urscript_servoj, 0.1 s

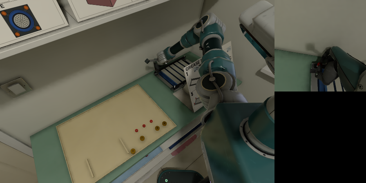R joints 61 104 -114 82 -136 28 -78, 201 -740 899, 0 -1 -100, 19 -98 1, 4, tips 18 33 106, 18 60 108, 7 44 65, -10 42 57, -22 41 52. Torso joints 810. Base. Camera 259 112 1649, 8 -65 -76, -100 -4 -7
servoj([1.0645, 1.8160, -1.9898, 1.4236, -2.3665, 0.4928, -1.3593])
rq_move(245)
set_thumb([0.018, 0.033, 0.106])
set_index([0.018, 0.060, 0.108])
set_middle([0.007, 0.044, 0.065])
set_ring([-0.010, 0.042, 0.057])
set_little([-0.022, 0.041, 0.052])
set_torso([0.810])
set_base([0.000, 0.000, 0.0000])

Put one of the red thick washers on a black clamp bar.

servoj([1.0654, 1.8115, -1.9949, 1.4216, -2.3722, 0.4915, -1.3500])
rq_move(255)
set_thumb([0.018, 0.037, 0.104])
set_index([0.018, 0.057, 0.106])
set_little([-0.021, 0.040, 0.052])
set_base([0.000, 0.000, -0.0007])
